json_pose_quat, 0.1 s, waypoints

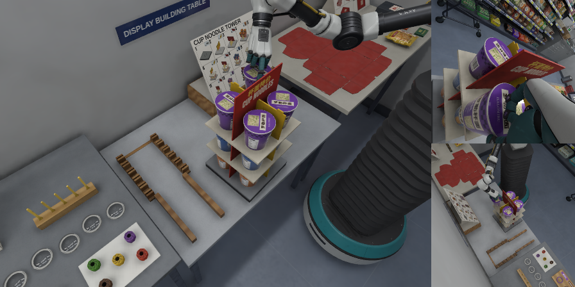R 563 -435 401, 15 -7 -99, 39 92 0, 45, tips 18 16 125, 19 35 73, 3 117 123, -10 40 66, -21 39 59. Base. Camera 1027 169 975, -27 -54 -80, -89 45 0
{"arm": {"position": [0.563, -0.435, 0.401], "rotation": [0.081, 0.198, 0.977, -0.017], "gripper": 0.045, "thumb": [0.018, 0.016, 0.125], "index": [0.019, 0.035, 0.073], "middle": [0.003, 0.117, 0.123], "ring": [-0.010, 0.040, 0.066], "little": [-0.021, 0.039, 0.059]}, "base": [0.000, 0.000, 0.000]}

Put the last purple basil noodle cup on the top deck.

{"arm": {"position": [0.596, -0.412, 0.395], "rotation": [0.083, 0.199, 0.976, -0.019], "gripper": 0.030, "thumb": [0.018, 0.031, 0.123], "index": [0.019, 0.035, 0.072], "middle": [0.004, 0.105, 0.126], "ring": [-0.010, 0.040, 0.065]}, "base": [0.000, 0.000, 0.001]}
